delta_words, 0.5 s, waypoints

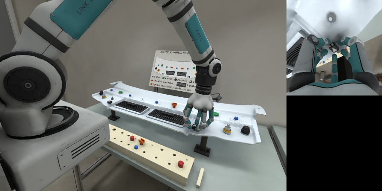R 232 316 528, -7 100 0, -55 -4 -83, 43, tips 0 -31 146, 26 -8 147, 16 23 146, -16 24 146, -27 -9 146. Base. Camera 485, 0 33 95, 100 -1 0

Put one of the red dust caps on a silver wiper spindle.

R left 5 up 33 near 7 tipnear 1 close 8t500505500i496501500m499497501r501496500l503501500 B500500500
